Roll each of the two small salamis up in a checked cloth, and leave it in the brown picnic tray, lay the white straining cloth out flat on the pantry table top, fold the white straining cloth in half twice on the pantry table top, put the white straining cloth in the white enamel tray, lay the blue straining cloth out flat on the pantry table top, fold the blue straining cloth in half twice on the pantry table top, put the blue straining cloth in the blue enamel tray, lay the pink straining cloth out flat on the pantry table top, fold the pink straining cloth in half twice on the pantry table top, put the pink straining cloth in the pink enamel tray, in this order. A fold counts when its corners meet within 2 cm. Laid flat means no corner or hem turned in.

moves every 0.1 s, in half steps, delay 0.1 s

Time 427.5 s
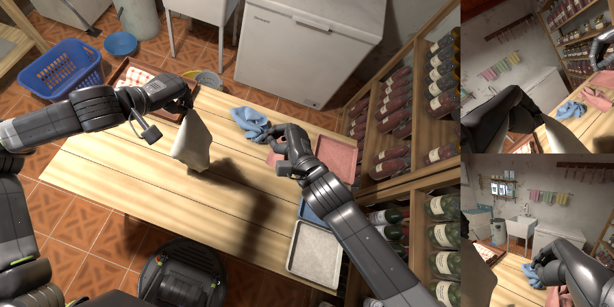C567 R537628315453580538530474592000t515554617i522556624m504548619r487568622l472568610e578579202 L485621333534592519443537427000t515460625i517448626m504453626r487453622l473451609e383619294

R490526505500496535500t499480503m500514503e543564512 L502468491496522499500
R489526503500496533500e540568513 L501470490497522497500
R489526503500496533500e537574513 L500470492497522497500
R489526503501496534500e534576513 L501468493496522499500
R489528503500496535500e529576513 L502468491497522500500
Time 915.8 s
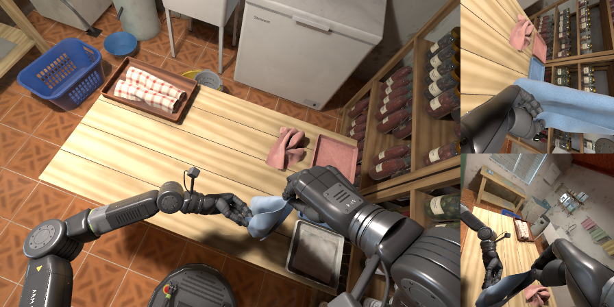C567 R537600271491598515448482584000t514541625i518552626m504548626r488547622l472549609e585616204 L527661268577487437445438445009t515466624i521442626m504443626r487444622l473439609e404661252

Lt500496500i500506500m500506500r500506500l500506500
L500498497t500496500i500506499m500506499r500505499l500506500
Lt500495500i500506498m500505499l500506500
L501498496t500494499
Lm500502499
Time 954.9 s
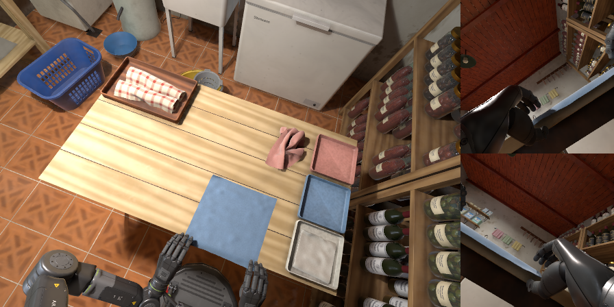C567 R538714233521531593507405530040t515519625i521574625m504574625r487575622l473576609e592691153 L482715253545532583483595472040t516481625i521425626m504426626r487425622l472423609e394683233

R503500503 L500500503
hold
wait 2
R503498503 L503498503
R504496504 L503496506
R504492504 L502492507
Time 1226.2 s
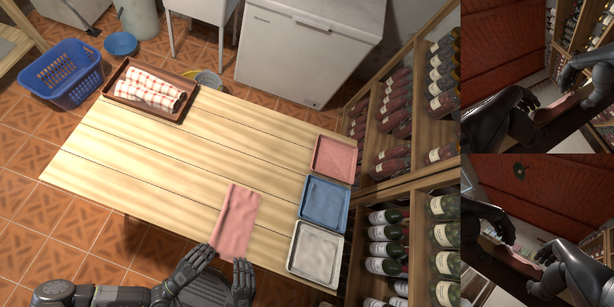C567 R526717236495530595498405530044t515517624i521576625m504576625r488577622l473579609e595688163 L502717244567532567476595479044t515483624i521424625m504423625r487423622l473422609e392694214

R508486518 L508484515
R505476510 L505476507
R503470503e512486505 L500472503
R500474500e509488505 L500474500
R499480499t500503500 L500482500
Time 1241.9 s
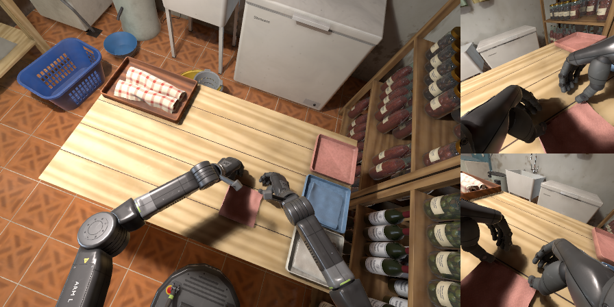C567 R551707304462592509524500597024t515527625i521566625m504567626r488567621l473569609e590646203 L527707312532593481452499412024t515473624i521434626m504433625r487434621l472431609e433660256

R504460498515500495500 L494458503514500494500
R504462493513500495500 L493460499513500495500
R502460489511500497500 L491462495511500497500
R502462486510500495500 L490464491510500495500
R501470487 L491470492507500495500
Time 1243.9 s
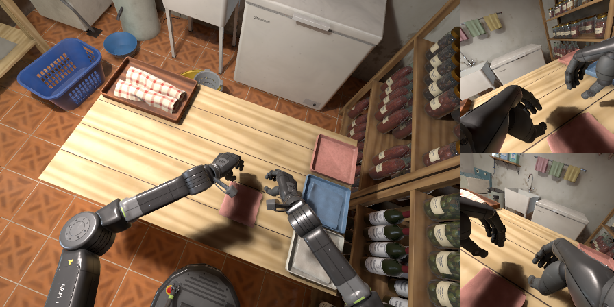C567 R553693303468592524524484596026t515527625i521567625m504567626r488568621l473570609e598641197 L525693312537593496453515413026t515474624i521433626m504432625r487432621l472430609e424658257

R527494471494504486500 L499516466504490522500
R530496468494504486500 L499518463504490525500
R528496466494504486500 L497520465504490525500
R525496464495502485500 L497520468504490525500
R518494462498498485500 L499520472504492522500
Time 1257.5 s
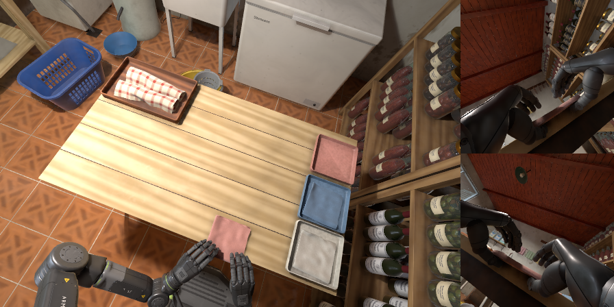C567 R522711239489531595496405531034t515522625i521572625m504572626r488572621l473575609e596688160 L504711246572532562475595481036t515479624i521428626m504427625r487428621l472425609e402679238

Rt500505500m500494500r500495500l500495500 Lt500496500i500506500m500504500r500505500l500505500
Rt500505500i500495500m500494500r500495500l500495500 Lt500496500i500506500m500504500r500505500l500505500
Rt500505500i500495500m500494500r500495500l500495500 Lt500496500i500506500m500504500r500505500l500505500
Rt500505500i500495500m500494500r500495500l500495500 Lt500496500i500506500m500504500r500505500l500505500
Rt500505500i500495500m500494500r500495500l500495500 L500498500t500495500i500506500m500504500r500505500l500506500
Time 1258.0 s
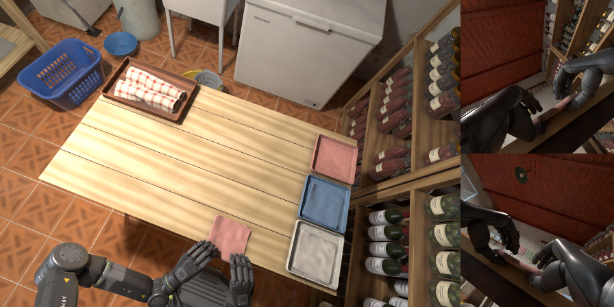C567 R522711239489531595496405531017t515531625i521564625m504562626r488564621l473567609e596688160 L504711246572532562475595481021t515472624i521438626m504434625r487436621l472434609e402679238

Rt500506499i500495500m500494499r500495500l500495500 Lt500495500i500506500m500504500r500505500l500506500
Rt500507499i500495500m500494499r500495500l500495500 Lt500495500i500506500m500504501r500505500l500506500
Ri500495500m500494500r500495500l500495500 Lt500495500i500506499m500504500r500505500l500506500
Rt499505500i500495500m500495500r500495500l500495500 Lt500495500i500507499m500505500r500505500l500506500
Rt499506500i500494500m500495500r500495500l500495500 Lt500495500i500506499m500506500r500505500l500506500
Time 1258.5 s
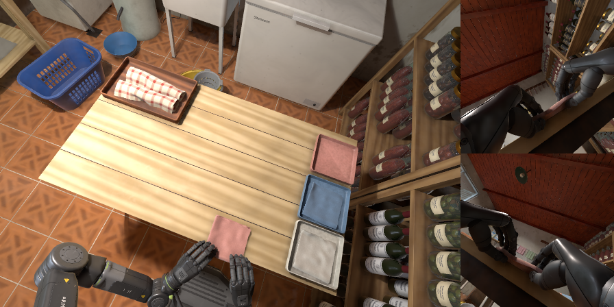C567 R522711239489531594496405531003t516536625i521557626m504553625r488556622l473559609e596688159 L504711245572532562475595481007t515465625i521447626m504440626r487444622l472443609e402679238

Rt499507499i500494499m500495499r500495500l500495500 Lt500494500m500505500r500505500l500506500
R500500503t499508499i500493499r500495500l500495500 Lt500493500m500505500r500505500
R500500503t500507498i499496499m501496498r500495500l500495500 L500498500t500496499i499503499m500506500r500505500
R500500500t500515495i499493497m501494497 Lm500506500
Rt501523492i498488496m501491496 Lm500507499
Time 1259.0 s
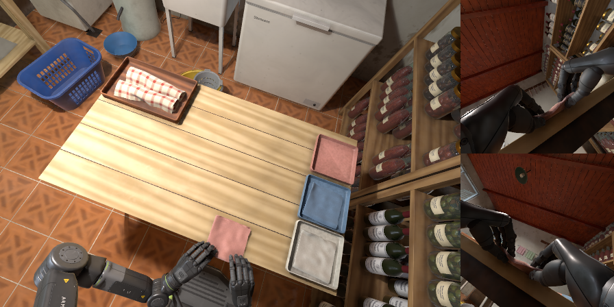C567 R522711239489531595496405531001t515536626i522553627m503552627r488549622l473551610e596688159 L504711245572532562475595481001t515464626i522448626m504447626r487451622l472450610e402679238

Rt502527489i499486494m501490495 Lt500486496i499507498m500502498
Rt502524491i499488495m501491495 Lt501478493i499511496m501503497
R500500500i499488495 L499498499t502472490i499513495m501504496
R499500499t501518494i498492497m501492496 Lt502476492i499512496m501505497
Rt500515496i498493498m501493497 Lt501480493i499510496m500505497
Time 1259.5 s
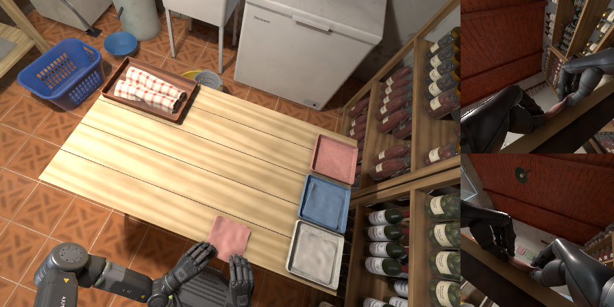C567 R522711239489531595496405531000t516537626i522553626m504552627r487548622l473549609e596688159 L504711245572532562475595481000t515463626i521449626m504448626r487453622l472451610e402679238

Rt500515495 Lt501479493
Ri499492497 Li498511496
Lt501478492m501506497
Rm500493497
Lt502477492i499512495
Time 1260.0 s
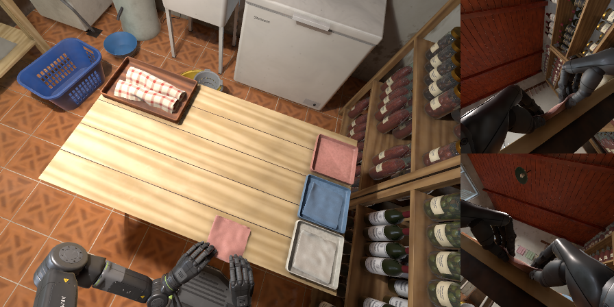C567 R522711239489531595496405531001t515537626i521553626m504552627r487547622l473549609e596689159 L504711245572532562475595481000t515463626i521449626m504448626r487453622l472451610e401679238

hold
R500498500 L500496500
R499488501496500502500e506492505 L501486501496500502500t502477492i500514495m500507497
R500474503492500503500e512484505 L502474504492500503500t502477491
R503460508487500505500 L505462510487500505500
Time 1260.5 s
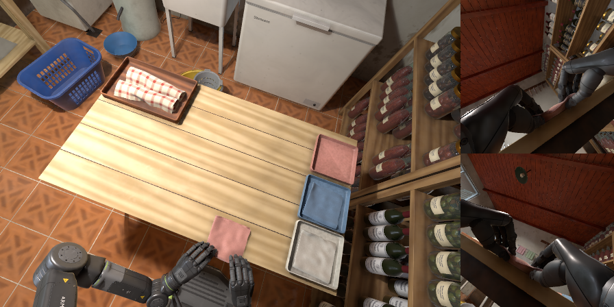C567 R522711239489532594496405532000t515537626i521553626m504552627r488547622l473549609e596688160 L504710245572533562474594480000t515462626i521447626m504447626r487453622l472451610e401679238

R508454515486500506500 L508454515485500505500t501475490i497514494
R511452521485500508500 L511450521483498506500m501508496
R509454522483500506500 L511452524483500506500i497515494
R511454526483500506500 L511456526485500508500t502475490
R512454528486500506500 L512456528486500506500e495464520
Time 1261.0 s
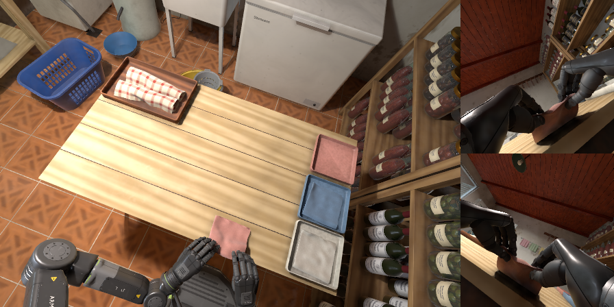C567 R523700242487543589501410543000t515537626i521553626m504552627r488547622l473549609e601682160 L506700249569544557470590467000t516462626i522447626m503447626r487453622l472451610e397671241

R514458529487500505500e518468519 L514458529487500505500t501474490e501466520
R515460531487500505500 L515460531487500505500e502466518
R515460533487500505500 L514460532487500505500e501466517
R515462533487500505500 L514460532487500505500
R514460532487500505500 L517460532487498505500
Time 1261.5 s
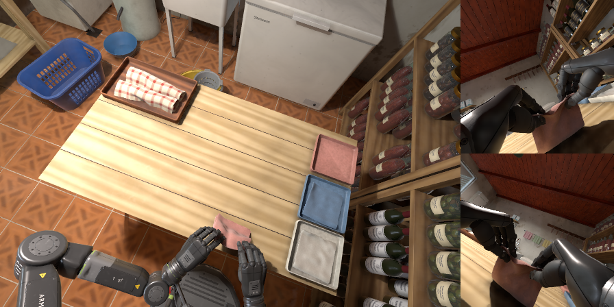C567 R527690250485553584505416554001t515537626i521553626m504552627r488547622l473549609e605675165 L509690257567554551465583457000t517462626i524449626m503448626r487453622l472451610e396662245

R517458532489500506500 L517460532487498505500
R520462532490498505500 L518462530489498503500
R520464532489498503500 L518462530490498505500
R520462532489498503500e513456518 L521464530490498505500e516464518
R520462532490498505500e512454517 L521464530490500505500e518460519
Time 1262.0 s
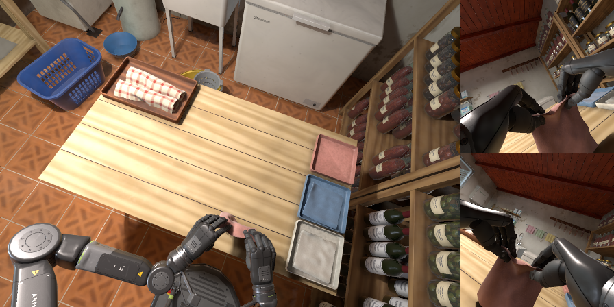C567 R531681259482561577508422563001t515537626i521553626m504552627r488547622l473549609e608666169 L514681265564562546463577448000t517462626i524449626m503448626r487453622l472451610e398655249

R521464533492500503500 L521466530492500503500e518464516
R521468533492500503500 L521466530492498503500
R524472533492498503500 L522472532492498503500
R527482533 L527482533493498502500
R531488534496500502500 L530490536
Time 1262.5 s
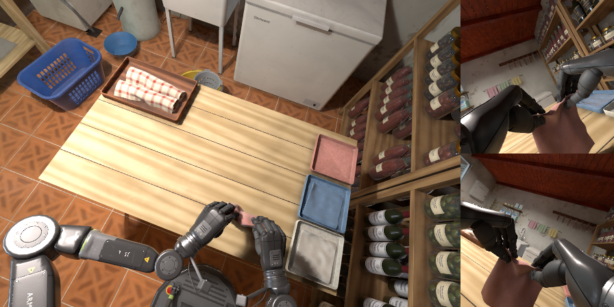C567 R536673267479566572510428569000t515537626i521553626m504552627r488547622l473549609e611656172 L519673273562567541461571442000t517462626i524449626m503448626r487453622l472451610e403646254

R533494536 L531494537499498501500e530488514
R533494536497498500500 L530496536499498501500
R531494537 L531496534497498500500
R531496537499498501500e502482507 L530496536
R531496537499498501500 L530494536499498501500
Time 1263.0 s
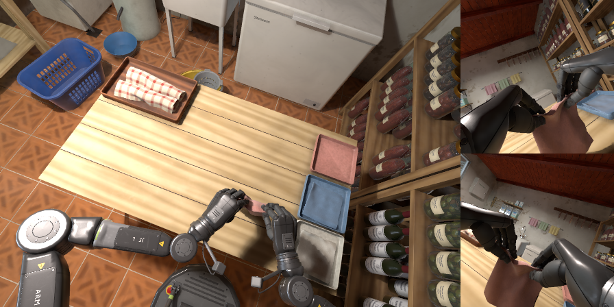C567 R545672277478568570509430571001t515537626i521553626m504552627r488547622l473549609e612652173 L527672283560569540461569439000t517462626i524449626m503448626r487453622l472451610e411644257

R531496537 L530496536499498501500
R531496537497500500500 L531496537497498500500e536492508
R531496537497500500500 L531498537497498500500e536490508
R531496537497498500500 L531496537e536488508
R531496537 L531498534499498501500e537494507
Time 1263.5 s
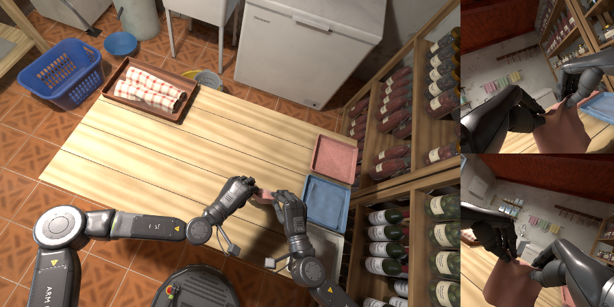C567 R553672287476569568509432573001t515537626i521553626m504552627r488547622l473549609e611648175 L536672293559570539462567437000t517462626i524449626m503448626r487453622l472451610e419642259

R530496536499500501500 L531496534499498501500
R522496526499500501500 L525494526
R515496516 L513496518
R507496507 L505496507499500499500
hold
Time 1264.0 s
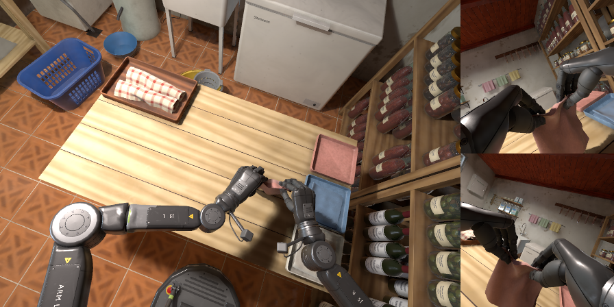C567 R560672295475570567509433574001t515537626i521553626m504552627r488547622l473549609e610646178 L543672301558571539461566436000t517462626i524449626m503448626r487453622l472451610e427641260

hold
hold
hold
hold
R497498497
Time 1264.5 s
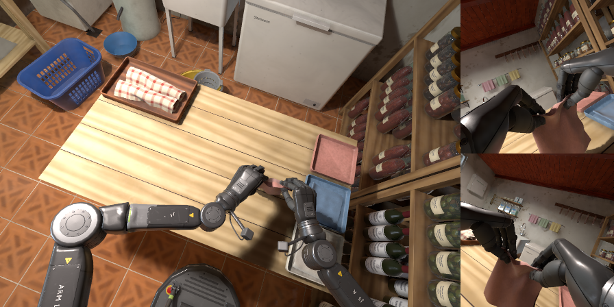C567 R560671296475570567509433574001t515537626i521553626m504552627r488547622l473549609e610646178 L543672301559571538462566435000t517462626i524449626m503448626r487453622l472451610e427642260

R496498496 L497496497
R496496496 L496496496
hold
hold
L499498499
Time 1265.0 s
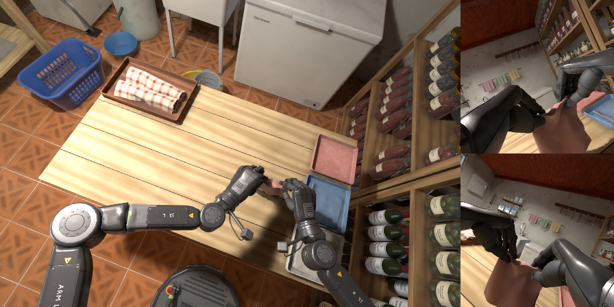C567 R560671295475570567509433574001t515537626i521553626m504552627r488547622l473549609e610646178 L543672301559571538462566435000t517462626i524449626m503448626r487453622l472451610e427641260

R499498499
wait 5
R497496497e502496504 L499496499e501498501
Re503496503 Le502500504
R499496499e504500504 Le502504504
Re504504504 Le499506504
Re504504504 Le499508504
Re506506503 Le499510507
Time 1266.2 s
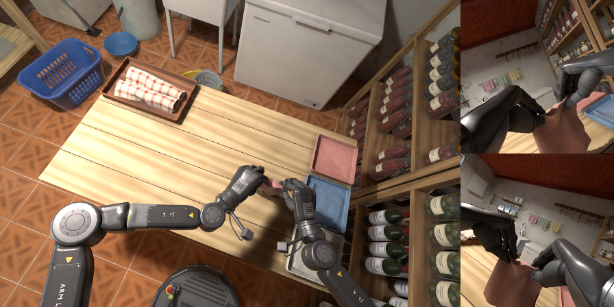C567 R560671295475570567509433574001t515537626i521553626m504552627r488547622l473549609e611646179 L543671301559571538462566435000t517462626i524449626m503448626r487453622l472451610e427642261

R499494499e507508504 L499494499e499510507
Re507510504 L497496497e499514507
R499492499e507508504 Le499514507
R497494497e507508504 Le500514508
Re507512504 Le500516508
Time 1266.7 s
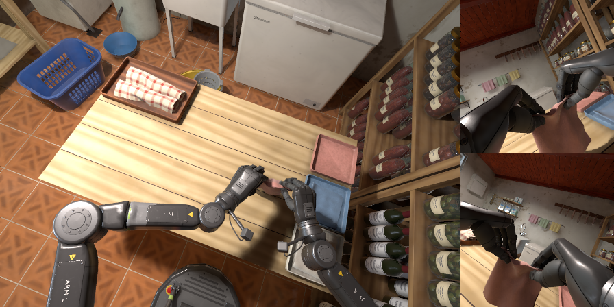C567 R560671295475570567509433574001t515537626i521553626m504552627r488547622l473549609e613649179 L543671301559571538462566435000t517462626i524449626m503448626r487453622l472451610e426645263

Re507512504 Le500516508
Re507512504 Le500516508
Re506512505 L499496499e500518508
Re506512505 Le500516508
Re506514505 Le500516508
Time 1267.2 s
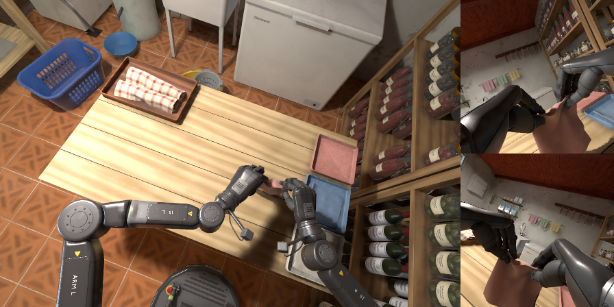C567 R560671295475570567509433574001t515537626i521553626m504552627r488547622l473549609e615652180 L543671301559571538462566435000t517462626i524449626m503448626r487453622l472451610e426649265

Re506514505 Le500516508
Re506514505 Le500518508
Re506516505 Le502518510
Re506516505 Le502520510
Re506516505 L499498499e502520510
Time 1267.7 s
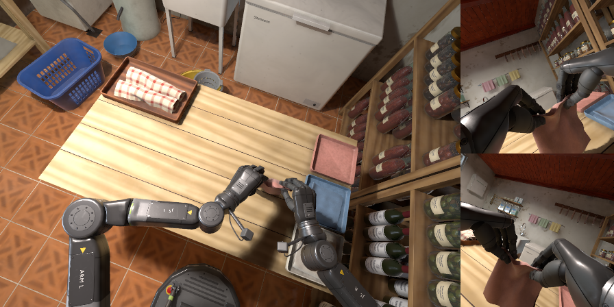C567 R560671295475570567509433574001t515537626i521553626m504552627r488547622l473549609e616656181 L543671301559571538462566435000t517462626i524449626m503448626r487453622l472451610e425654267

R497498497e506518505 Le502520510
Re505520507 Le502520510
R499498499e503516506 L499498499e503516508
Re502510504 Le503510506
hold
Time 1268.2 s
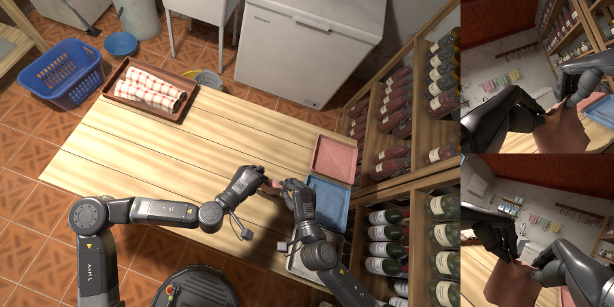C567 R560671295475570567509433574001t515537626i521553626m504552627r488547622l473549609e618660182 L543671301559571538462566435000t517462626i524449626m503448626r487453622l472451610e426658270

R499500499e502506504 L499498499e503508503
Re502508504 Le502512504
R499504499497500500500
hold
R499496499
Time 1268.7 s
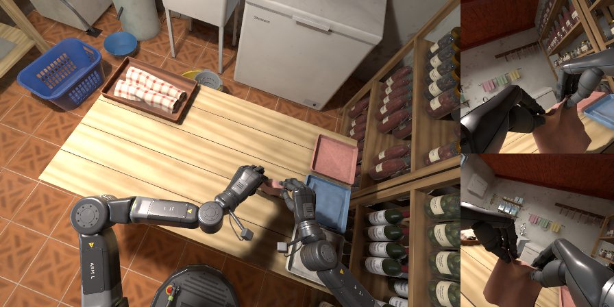C567 R560672295475571566509434574001t515537626i521553626m504552627r488547622l473549609e618661182 L543672301559572538462566435000t517462626i524449626m503448626r487453622l472451610e426660271

hold
hold
L499500499
hold
hold
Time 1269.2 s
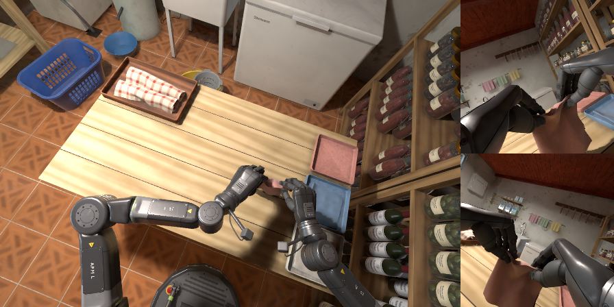C567 R560671295475571566509434574001t515537626i521553626m504552627r488547622l473549609e618661182 L543671301559571538462566435000t517462626i524449626m503448626r487453622l472451610e426660271

hold
hold
hold
hold
hold
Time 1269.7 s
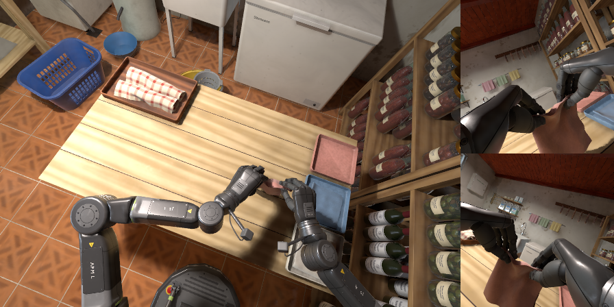C567 R560671295475571566509434574001t515537626i521553626m504552627r488547622l473549609e618661182 L543671301559571538462566435000t517462626i524449626m503448626r487453622l472451610e426660271

hold
hold
hold
hold
R500498500 L500498500
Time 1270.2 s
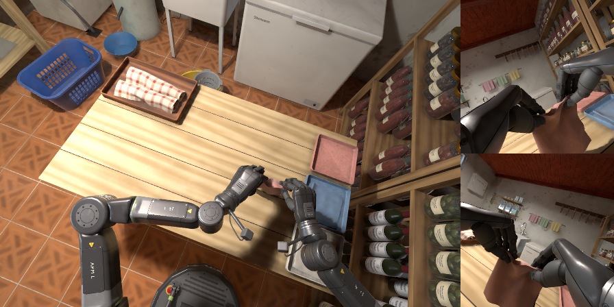C567 R560671295475571566509434574001t515537626i521553626m504552627r488547622l473549609e618661182 L543672301559571538462566435000t517462626i524449626m503448626r487453622l472451610e426660271

R506498511 L507498510
R514500524503500500500 L517500523503500500500
R524502536503498500500 L526502537
R532500545504498498500 L530502544503498500500
R536498550 L532498548e537502504
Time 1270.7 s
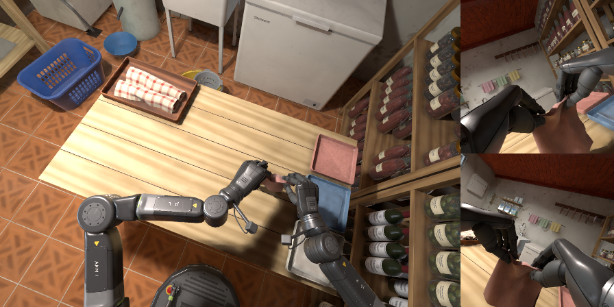C567 R564672301475570567508433574001t515537626i521553626m504552627r488547622l473549609e617661184 L547672307559571539462567436000t517462626i524449626m503448626r487453622l472451610e429661271

R534498548503500500500t501518494i500491497m500492496 L532498548504498498500e540504504
R533498547504498498500t501520493 L532498548e538504503
R536500550t502522492i499489496m501491496 L532502548504498498500e543510504
R535498551504500498500t502524491i498488495 L532498548e544510502
R535500551t502526490m502491495 L533500550503498497500e548510501
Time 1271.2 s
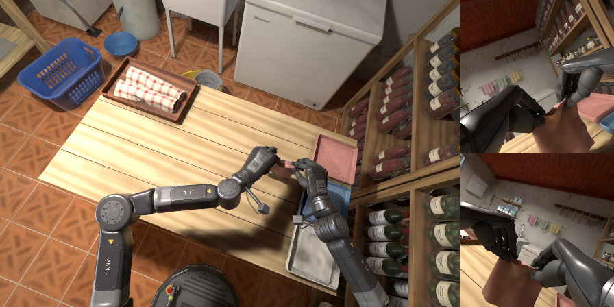C567 R573672314474569568507431572000t515537626i522552626m503552627r488547622l473549609e614660190 L556672320558570542463568437000t517462626i524449626m503448626r487453622l472451610e439662272

R533500550503498500500t502527490i499487495m501490495 L532496548503498497500
R533498550504498498500 L532498548504498498500
R533498550 L532500548504498498500
R533500550503500500500 L533502550504498498500
R535498551504500498500 L533498550504498498500
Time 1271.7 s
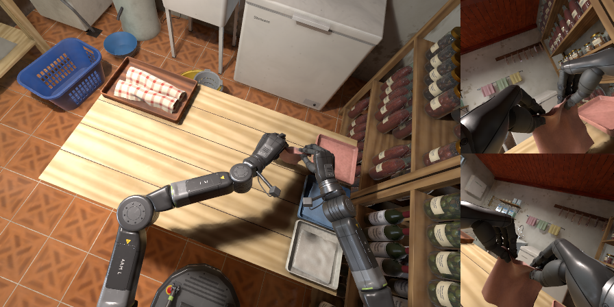C567 R582673328474567569506429571000t515537626i523552626m504552627r488547622l473549609e606654199 L565673333559568544464570438000t517462626i524449626m503448626r487453622l472451610e451664272

R532498548504500498500e446496559 L530498547
R526496537e461512545 L523498537
R517498523e475516536 L515498525503500497500
R507498510e485512522
R499498501501500499500t501521493i497491496m501491496e492508512
